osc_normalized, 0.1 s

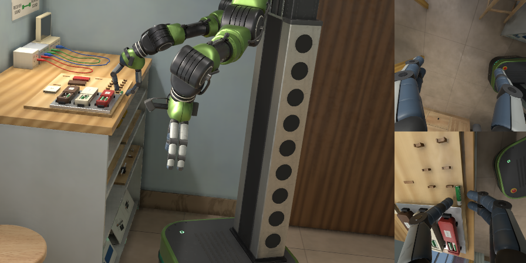R 412 -184 837, 23 -8 -97, -91 34 -24, 26, tips 0 -22 146, 12 21 147, -12 21 147. L 440 591 897, 10 7 -99, -16 -98 -9, 126, tips 0 75 145, 12 -74 147, -12 -74 147. Base. Camera 817 1838 1413, -31 -89 -33, -95 30 10

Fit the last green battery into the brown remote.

[0.000, -0.001, -0.019, 0.000, 0.000, 0.000, 0.57, 0.000, 0.000, 0.000, 0.000, 0.000, 0.000, 0.000, 0.000, 0.000, 0.000, 0.000, 0.000, 0.000, 0.000, 0.000, -1.00, 0.000, 0.000, 0.000, 0.000, 0.000, 0.000, 0.000, 0.000, 0.000, 0.000, 0.000, 0.000]
